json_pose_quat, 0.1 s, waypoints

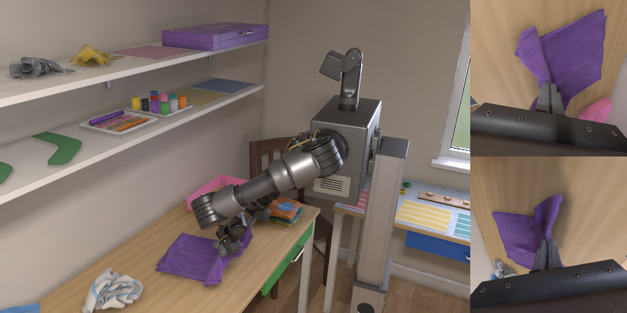R 448 -119 117, 42 16 -89, -83 -32 -45, 3. L 465 108 114, 39 -21 -90, 79 -43 44, 2. Base. Camera -166 1439 1152, 37 -85 -38, -91 -41 2
{"right": {"position": [0.448, -0.119, 0.117], "rotation": [0.191, -0.803, 0.550, -0.129], "gripper": 0.003}, "left": {"position": [0.465, 0.108, 0.114], "rotation": [0.195, 0.838, 0.496, 0.116], "gripper": 0.002}, "base": [0.000, 0.000, 0.000]}

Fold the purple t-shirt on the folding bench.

{"right": {"position": [0.493, -0.121, 0.187], "rotation": [0.204, -0.799, 0.548, -0.140], "gripper": 0.004}, "left": {"position": [0.519, 0.110, 0.184], "rotation": [0.246, 0.824, 0.489, 0.144], "gripper": 0.001}}
